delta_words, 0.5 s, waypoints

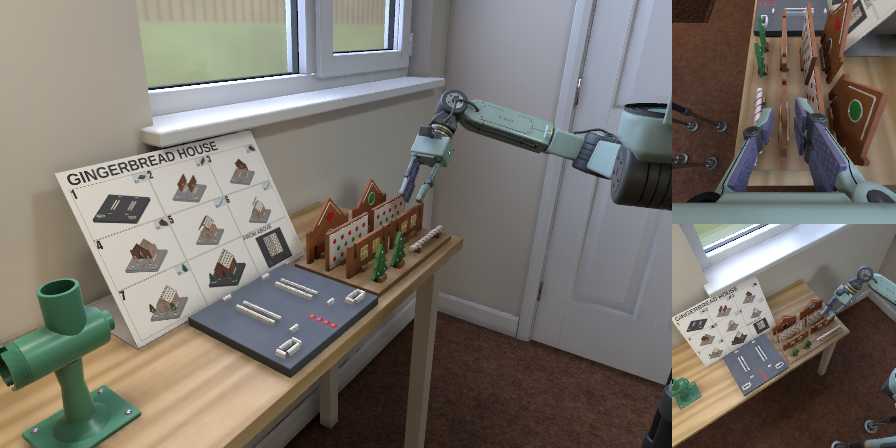R 183 356 1051, -41 71 -57, -81 0 59, 26. Base. Camera 475, 0 38 92, 100 0 0

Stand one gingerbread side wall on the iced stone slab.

R left 11 down 44 near 15 tipleft 1 B500500500
